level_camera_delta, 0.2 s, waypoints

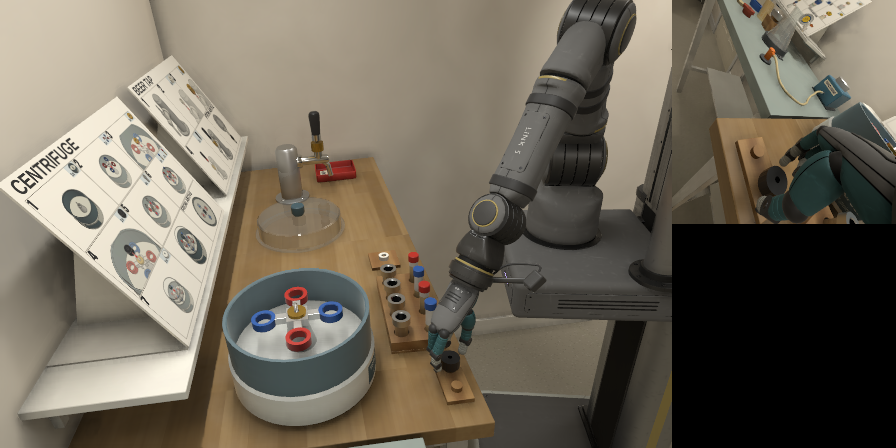R 126 529 541, 0 100 0, -80 0 -59, 26, tips 13 13 104, 13 66 106, 6 36 62. Base. Camera 563, -4 47 88, 100 9 0

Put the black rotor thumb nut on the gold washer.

R499502500500500500501t500501500i500500500m500500499 B500500500
